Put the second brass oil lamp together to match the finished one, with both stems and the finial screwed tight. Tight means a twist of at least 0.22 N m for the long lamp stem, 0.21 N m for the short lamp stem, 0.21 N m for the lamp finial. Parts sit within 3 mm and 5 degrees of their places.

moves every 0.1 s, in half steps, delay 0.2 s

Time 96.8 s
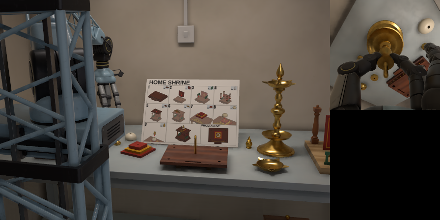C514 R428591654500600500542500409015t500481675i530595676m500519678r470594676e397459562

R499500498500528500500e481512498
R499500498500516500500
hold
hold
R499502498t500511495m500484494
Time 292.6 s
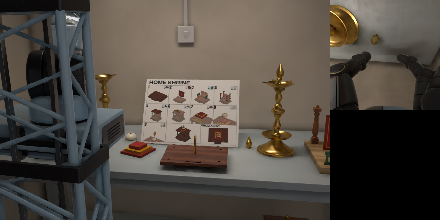C514 R388589669500600500401500515058t500456676i530624657m500537678r470623658e424466573

R530580489m500504501
R519572497r500502498
R509560500t500501500i500501499
R504542503
R501522502
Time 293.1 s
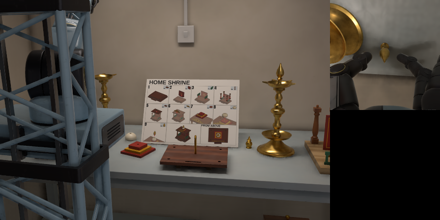C514 R395609667500600500401500515058t500458676i530623658m500539678r470623659e426474578

hold
Ri500502498
hold
Rt500501500m500498500r500502498
Rt500505500i500502498m500495500
R500498500
Rt500505500m500495500
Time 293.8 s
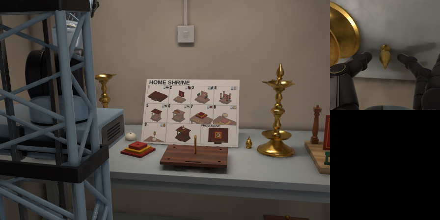C514 R395612667500600500401500516056t500458676i530623659m500538678r470622659e426476579

Rt500505500m500495500
Rt500505500m500495500
Rt500505500m500495500
Rt500505500m500495500
Rt500505500m500495500
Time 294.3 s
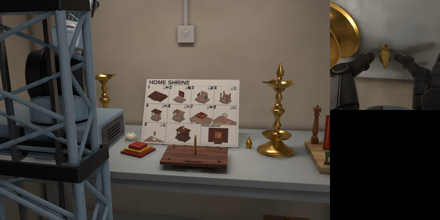C514 R395612667500600500401500516041t500466676i530622659m500530678r470622660e426476579

Rt500505500m500495500
Rt500505500m500495500
Rt500505500m500495500
R500500500t500505500m500501500
Rt500502499i500502498m500495498
